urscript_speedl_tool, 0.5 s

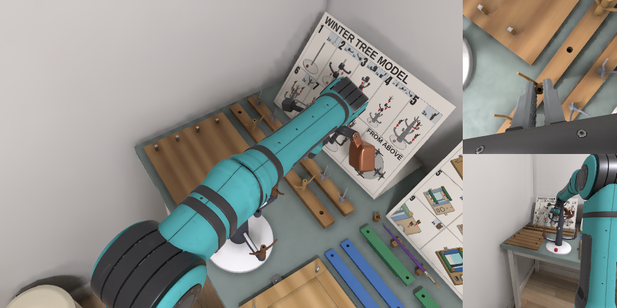R 149 842 608, -39 92 7, 18 0 98, 11. Base. Camera 925, 0 81 58, 100 0 0

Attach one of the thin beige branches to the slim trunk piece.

speedl(in_tool([0.146, -0.131, -0.156, -0.12, -0.16, 0.67]), a=5)
rq_move(254)
set_base([0.000, 0.000, 0.000])
